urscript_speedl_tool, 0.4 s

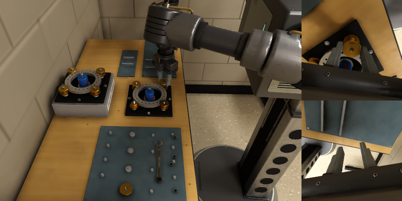R 97 567 1131, 0 100 -1, -41 0 91, 36. L 60 667 847, 0 100 0, 68 0 -73, 39. Base. Camera 727, 0 68 73, 100 0 0

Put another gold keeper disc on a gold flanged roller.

speedl(in_tool([0.000, 0.000, 0.000, 0.00, 0.00, 0.00]), a=5) # right
rq_move(173) # right
speedl(in_tool([-0.001, -0.002, 0.009, 0.00, 0.00, 0.00]), a=5) # left
rq_move(254) # left
set_base([0.000, 0.000, 0.000])
